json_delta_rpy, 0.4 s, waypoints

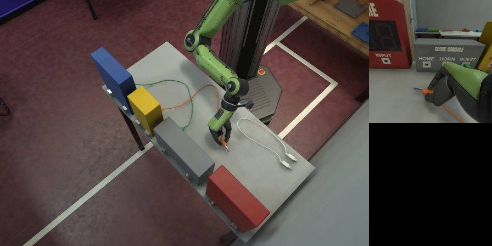R 489 -450 35, 51 4 -86, 7 -100 0, 2, tips 15 35 124, 16 59 125, 6 44 64, -10 42 57. Camera 814 -713 1029, -42 14 -90, 37 93 -3

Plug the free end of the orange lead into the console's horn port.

{"arm": {"position": {"x": 1.7, "y": 3.6, "z": 12.3}, "rotation": {"roll": 8.1, "pitch": -2.5, "yaw": -15.7}, "grip": 0.00, "thumb": {"thumb_x": 1.0, "thumb_y": 6.1, "thumb_z": -2.0}, "index": {"index_x": 1.0, "index_y": -6.1, "index_z": -2.0}, "middle": {"middle_x": 0.0, "middle_y": 0.8, "middle_z": 0.0}, "ring": {"ring_x": 0.0, "ring_y": 1.0, "ring_z": 0.0}}}
